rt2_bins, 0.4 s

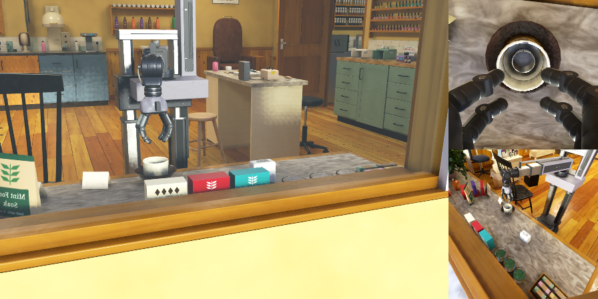R 691 -168 172, 0 0 -100, -12 99 0, 38, tips 18 -27 146, 18 27 146, -18 27 146, -18 -27 146. Camera 2178 -479 537, -90 35 -26, 36 93 0

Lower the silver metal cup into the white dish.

0 128 128 144 128 128 128 177 128 128 128 128 128 128 128 128 128 128 128 128
